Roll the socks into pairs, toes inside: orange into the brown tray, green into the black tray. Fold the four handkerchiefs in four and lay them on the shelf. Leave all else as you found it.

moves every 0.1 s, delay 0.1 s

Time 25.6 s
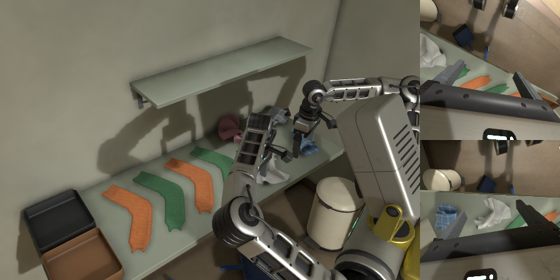C537 R581684485500600500441500419110e653629486 L533681434500600500441500419110e516637365

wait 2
R501500502
R503499504501502501500
R505498507501503502500
R507497510501504502500e511501498
R509497512501505502500e513500496
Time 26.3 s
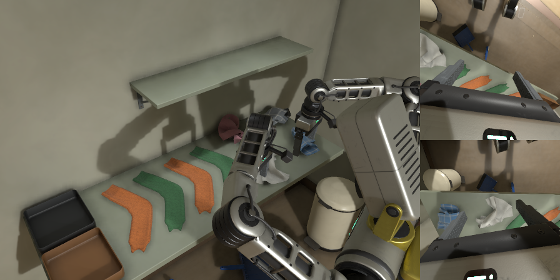C537 R583683488498600501438500422110e656630486 L533681434500600500441500419110e516637365

R511497514501506503500e516503497
R513497516501506504500e519506497
R515497517502507504500e521507497
R516498518502508505500e522508497
R517500518501508505500e523511497
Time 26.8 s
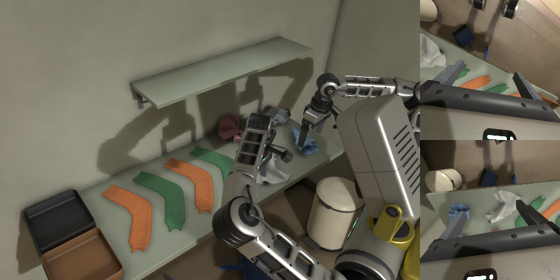C537 R590682497490599504428496430110e667633484 L533681434500600500441500419110e516637365

R518501518500508506500e523514497
R518503517499508506500e524516498
R518505517499507506500e523518499
R516508515499507506500e521521499
R514510513499506507500e519523499
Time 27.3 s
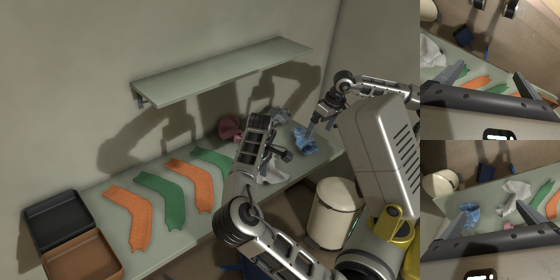C537 R600684507478598505420485442110e680644484 L533681434500600500441500419110e516637365

R511512511498505507500e517526501
R507514509497504507500
R502516507497503507500
R497516504497502507500e505528506
R492516501497500506500e502529508
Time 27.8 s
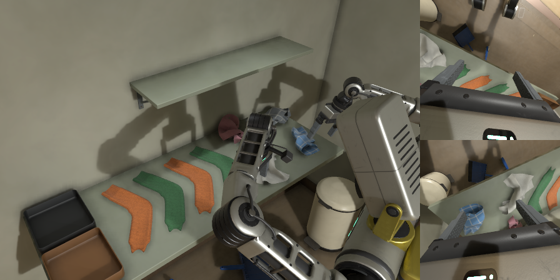C537 R602692511465594501419470449110e687659486 L533681434500600500441500419110e516637365

R487516499498498506500e497529510
R482515497498497506500e494528511
R478513494499495506500e489525513
R474511492500494505500e485522514
R471509489501493504500e481520514
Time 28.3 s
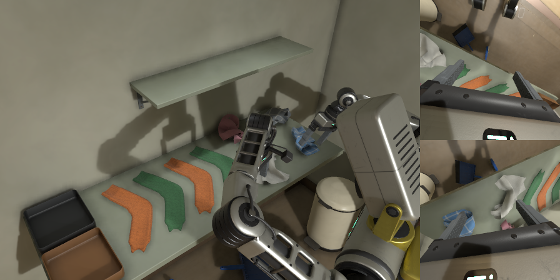C537 R591700509455589495427460444110e682674492 L533681434500600500441500419110e516637365

R470506487502492503500e479515514 Le500500501
R470503486503491503500e478510514
R467500484505490503500e475505513 Le500500499
R469499484505491502500e475501513
R472496484506491501500e475497511 Le500500499
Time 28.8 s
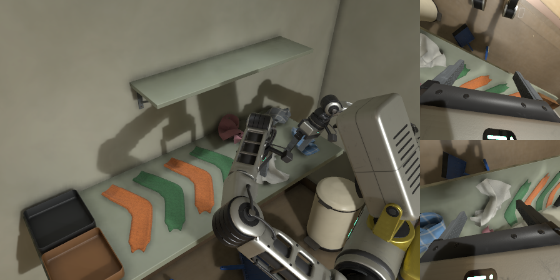C537 R573701500452587493441462429110e669679499 L533681434500600500441500419110e516637365

R473496484508491501500e475494510
R475495485509492501500e477490508 Le500498500
R478495486509492500500e478487506 Le501499500
R481494487509492499500e479487505
R483493488509493499500e481486504
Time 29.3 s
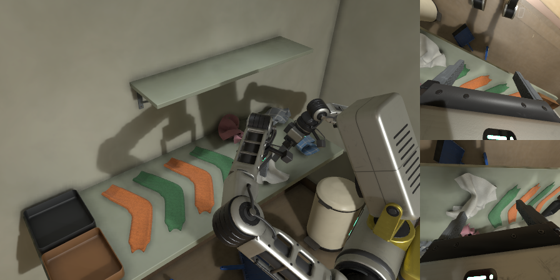C537 R561698491452588501454476415110e655673503 L533681434500600500441500419110e516637364

R485493490509494500500e484485502
R487494492509495500500e486482500
R489495493509496499500e487484500
R491494495508497499500e487485499
R494495496507497499500e492488499
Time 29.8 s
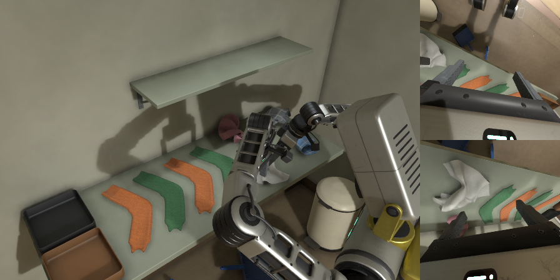C537 R555695488453588511461490409110e647664504 L533681434500600500441500419110e516637364

R495496497506497499500e492488498
R496497498505498499500e494489498
R496497499505499500500e496493499
R497498499503499500500e497495499
R499498500502499500500
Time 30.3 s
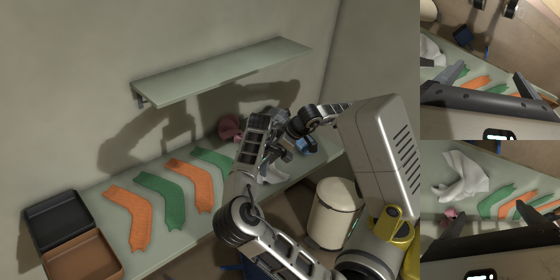C537 R552693486453587518464499407110e644659503 L533681434500600500441500419110e516637364

R500499500
hold
hold
R500500500
B500500504
B500500512
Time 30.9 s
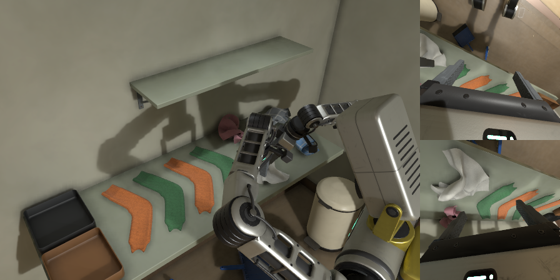C537 R551693486453586518465500406110e644659503 L532681433500600500442500419110e516637364

B500500524
R499500500 B500500535
R499500499 L499500499 B500500545
B500500553
B500500561
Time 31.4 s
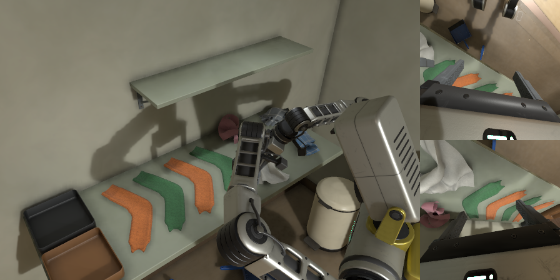C537 R535693473451587510481500402110e625659505 L524681418500600500456500410110e520637349

R499500500 B500500568
B500500572
B500500575
B500500576
L500500499 B500500576
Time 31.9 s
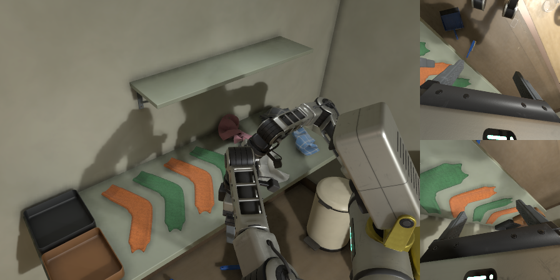C537 R513693449450587497507500400110e589659502 L517681393500600500480500402110e531637323

B500500574
B500500570
B500500564
L500500501 B500500557
B500500549
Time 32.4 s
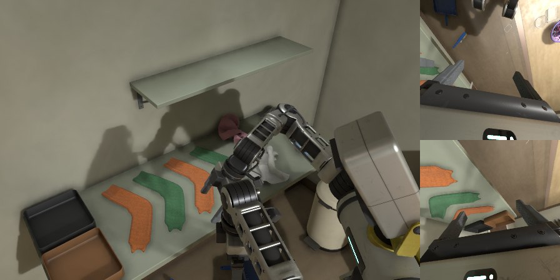C537 R497693417453587483534500406110e558659491 L517681365500600500508500400110e549637303

B500500540
R501500501 B500500530
L500500501 B500500519
B501500508
R500500501 L500500501 B507500502
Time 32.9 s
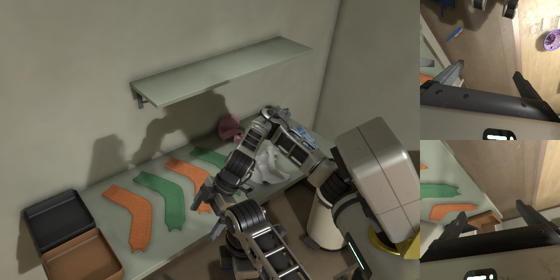C537 R495693408454587479542500409110e547659485 L518681357500600500516500401110e556637297

B520500499
B536500499
B548500500
B554500500
B555500499
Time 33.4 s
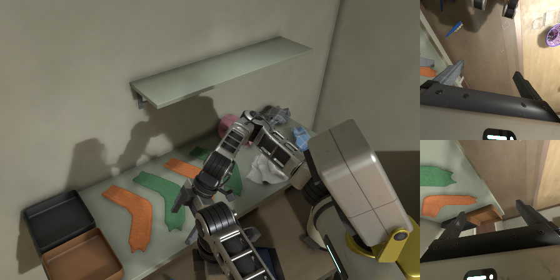C537 R474693405454586479541500409110e527659482 L498681354500600500516500401110e536637294

B550500499
B541500500
B528500500
B512500500
B502500495
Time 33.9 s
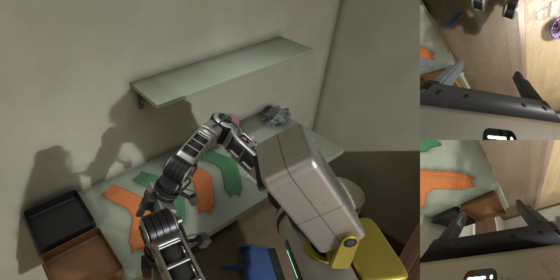C537 R455694402455587479541500409110e508659479 L478681351500600500516500401110e517637291

B502500485
B507500473
R499501501 B511500462
R500500501 L500500501 B514499451
B517499442
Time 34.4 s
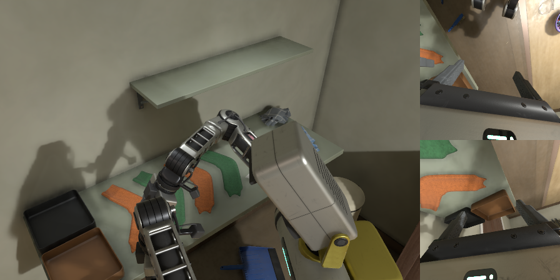C537 R456693416452586485530500405110e517659486 L473681362500600500504500400110e503637298

R500500501 B519499435
B520499430
R500500501500501500500 L500500501 B520499427
B521498425
B521498426
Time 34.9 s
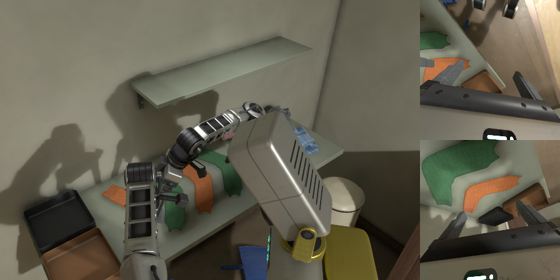C537 R462693451450586500499500400110e539659498 L463681395500600500474500403110e475637321

B520499428
B518499433
B516499440
R500500499 B514499449
L500500499 B512500458
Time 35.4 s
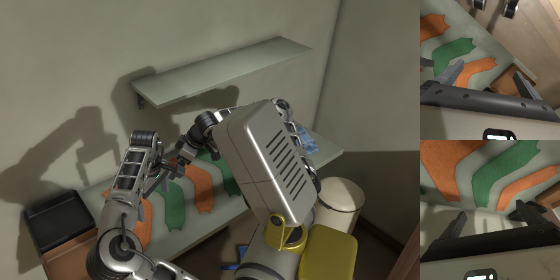C537 R473693473451586511478500402110e561659503 L462681419500600500454500411110e456637348

B509500469
B505500480
hold
R499500499500499500500 L499499499 B500500498
R499500499 L499500499 B500500499
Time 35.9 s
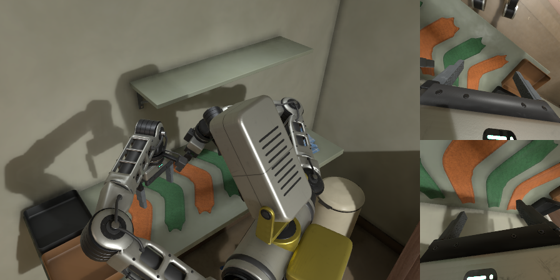C537 R478693479452586514472500404110e568659503 L462681425500600500448500415110e452637355

B501500497
B502500495
B502500493
B502500492
B503500490
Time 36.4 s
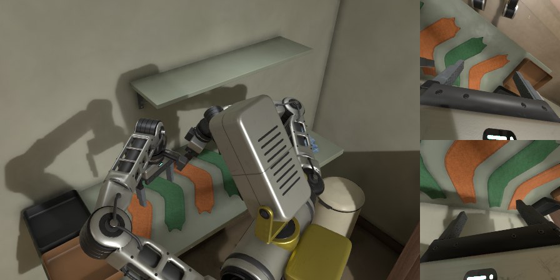C537 R479693482452586515470500405110e569659503 L463681428500600500446500416110e451637357

B503500489
B503500488
B504500488
B504500487
B504500485
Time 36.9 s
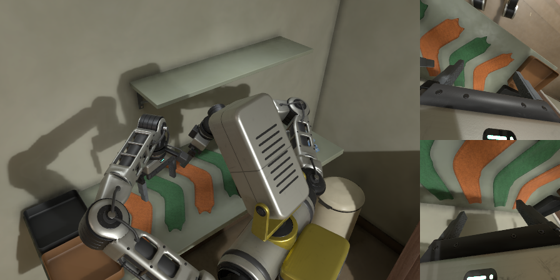C537 R482693486453587517466500406110e574659504 L463681433500600500442500418110e448637363

B504500484
B505500484
B505500484
B505500483
B504500483
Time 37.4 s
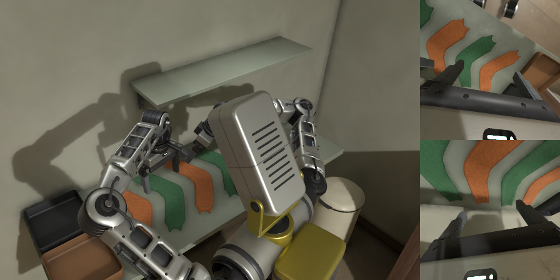C537 R487693491454586520460500408110e579659503 L465681440500600500437500422110e445637371

B504499483
B505499483
B505500483
B505500483
B504500484
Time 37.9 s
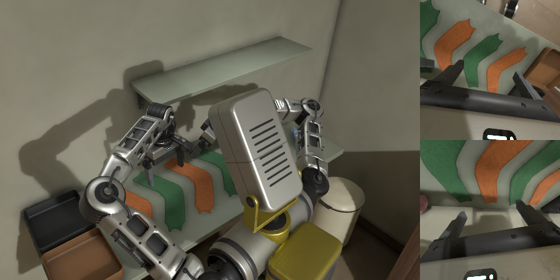C537 R493693497456586523453500412110e586659503 L468681447500600500432500427110e443637380

B504500484
B504500485
B504500486
B504500486
B504500487
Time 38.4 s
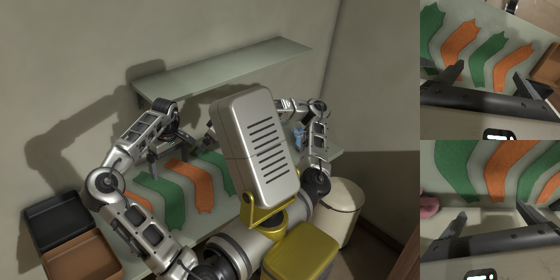C537 R498693502457586526448500414110e591659502 L470681453500600500428500431110e442637387

B503500489
B503500490
B502500491
B502500492
B502500494
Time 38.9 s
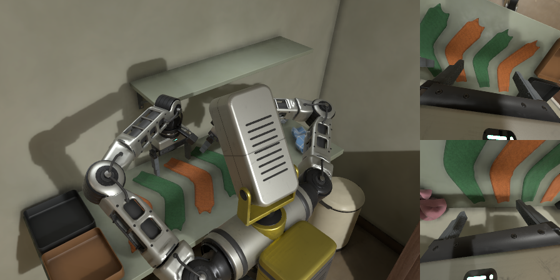C537 R501693504458586527446500416110e594659501 L471681457500600500425500433110e441637392

B502500495
hold
B500500498
hold
hold
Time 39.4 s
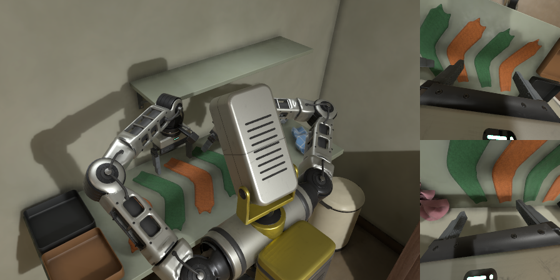C537 R502693505458586528445500417110e595659501 L472681458500600500425500434110e441637394

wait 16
R490500495500500500495 L500502496502502501495
R478501489500499500485 L499504492504505502485
R467503484501498501500 L498507488506509502500
R460505481501498501490 L499511486508511503490
R457508481500498501500 L499515486509511504500
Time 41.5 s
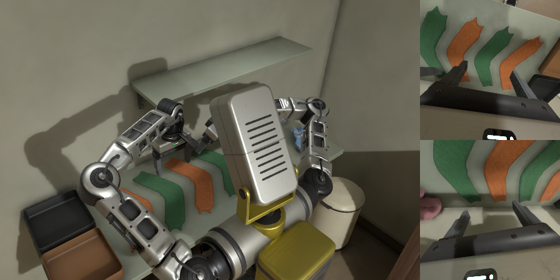C537 R489695498457586527446500416085e582657502 L472684453496600509417502444085e436638387

R458511483500498501490e459495500 L498518487509511504491
R461513486501498501500 L499520489508511504500
R463514488501498501489 L499521490508511503490
R464517490500498501500 L499523492508511503500
R465518491501498501490 L499525493509512504490
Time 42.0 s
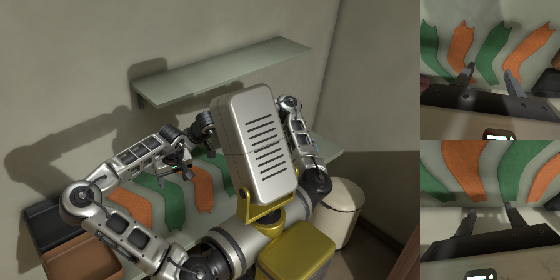C537 R467702490455585526450500414064e560657501 L471696447493596527407503464066e428644377

R467519493501498502500 L500526494509512504500e490512486
R469520496501498502490 L500527496508511503490e491513488
R471521498501498501500 L500528498508511503500
R472522499500498501500 L500530499508510503500
R474525501500498501500 L501533500505507502500
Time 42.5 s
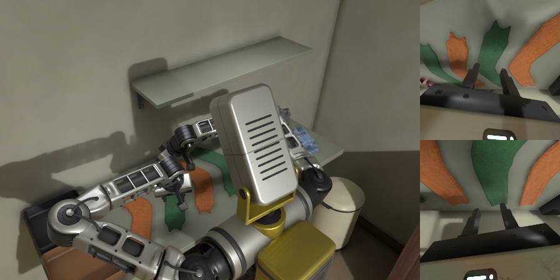C537 R450714487453584525453500412044e544663497 L471711445494590544401501485046e423653371

R477528504 L501535500
R482526505 L500531500
R488519504 L500524500
R494510502 L500513499
hold
